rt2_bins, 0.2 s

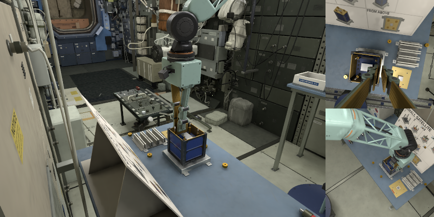R 865 -322 946, 0 1 -100, 0 -100 -1, 13. Camera 1262 250 1327, -45 -79 -42, -87 50 -1

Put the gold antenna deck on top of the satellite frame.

0 128 128 128 128 128 128 236
